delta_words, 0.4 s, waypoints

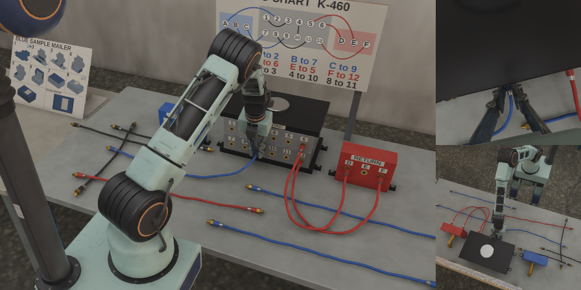R 132 868 1104, 9 97 23, 93 0 -37, 18. Base. Camera 1782, 0 61 80, 100 0 0

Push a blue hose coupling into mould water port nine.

R left 1 up 2 near 3 open 12 B500500500
